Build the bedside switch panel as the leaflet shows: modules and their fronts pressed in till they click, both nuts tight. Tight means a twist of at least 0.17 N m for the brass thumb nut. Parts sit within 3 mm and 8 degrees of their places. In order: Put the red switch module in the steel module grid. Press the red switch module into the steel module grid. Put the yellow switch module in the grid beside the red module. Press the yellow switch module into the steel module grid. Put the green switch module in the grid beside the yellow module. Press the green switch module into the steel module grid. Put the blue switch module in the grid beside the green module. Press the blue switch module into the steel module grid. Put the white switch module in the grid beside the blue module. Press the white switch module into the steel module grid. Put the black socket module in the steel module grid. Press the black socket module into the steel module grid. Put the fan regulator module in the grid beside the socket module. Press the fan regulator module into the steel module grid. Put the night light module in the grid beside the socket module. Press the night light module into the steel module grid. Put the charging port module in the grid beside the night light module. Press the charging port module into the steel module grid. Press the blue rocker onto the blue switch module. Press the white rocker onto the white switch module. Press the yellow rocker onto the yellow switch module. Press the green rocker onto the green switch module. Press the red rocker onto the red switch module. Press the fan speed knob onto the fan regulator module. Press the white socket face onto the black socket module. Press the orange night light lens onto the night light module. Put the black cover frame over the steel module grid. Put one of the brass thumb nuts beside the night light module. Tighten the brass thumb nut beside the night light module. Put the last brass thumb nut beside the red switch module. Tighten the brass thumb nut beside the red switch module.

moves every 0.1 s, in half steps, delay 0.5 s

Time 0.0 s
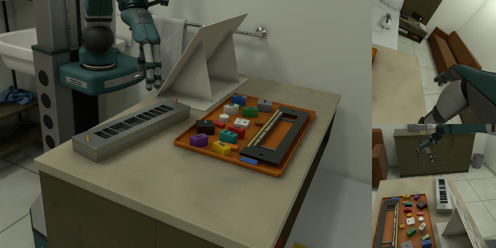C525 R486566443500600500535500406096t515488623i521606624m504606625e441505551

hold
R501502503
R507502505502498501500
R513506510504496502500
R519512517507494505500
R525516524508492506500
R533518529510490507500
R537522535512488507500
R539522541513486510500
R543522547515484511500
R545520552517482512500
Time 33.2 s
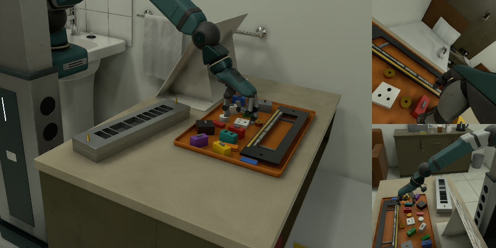C525 R547605482503600504582500442041t515508624i516585625m506544574e451513534

R498520499
R498512499
hold
hold
hold
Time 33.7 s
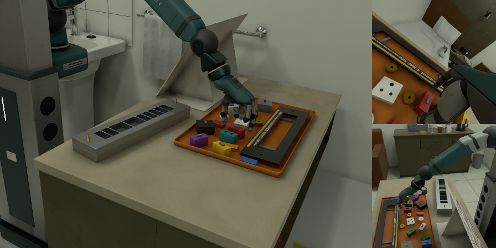C525 R546610482503600504582500442041t515508624i516585625m506544574e452515533

Rt500505500i500494500
hold
hold
Rt500503500i500495500
Rt500503500i500495500
Rt500503500i500495500
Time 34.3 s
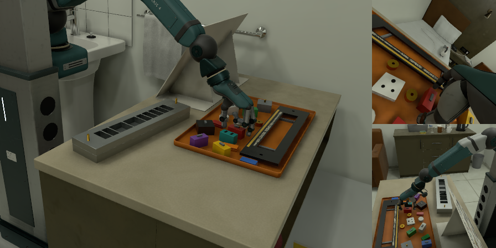C525 R546613482503600504582500442041t515509624i516585625m506544574e453516533

Rt500504500i500495500
Rt500504500i500496500
Rt500501500i499500500
Rt500507499i500493499m500500499
Rt501514498i502486497m500500497
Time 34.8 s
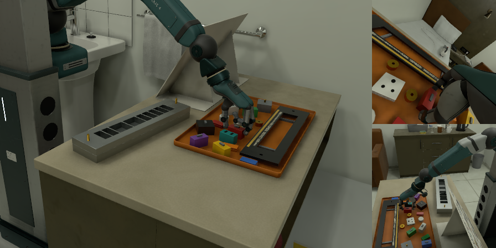C525 R546613482503600504582500442030t515515624i516576625m506544574e453516533

Rt501519496i502480495
Rt501519496m500500497
Rt501520496i502480495m500500497
Rm500500497
Rm500500497
hold
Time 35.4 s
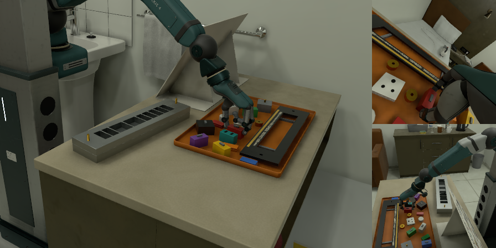C525 R546613482503600504582500442026t515517624i515573625m506544573e453516533

R500498500t501520496m500500497
R500494500
R501488498m500500497
R501484498
R501476498
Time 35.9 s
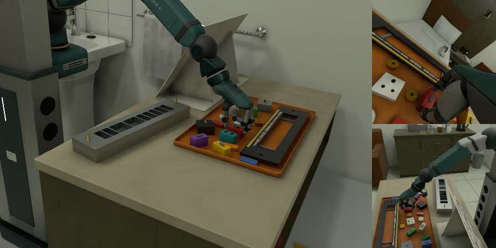C525 R546613482503600504582500442025t515518624i515572625m506544567e453516533

R500466500m500501499
R496460500
R488456503
R475462507500502500500
R459472511
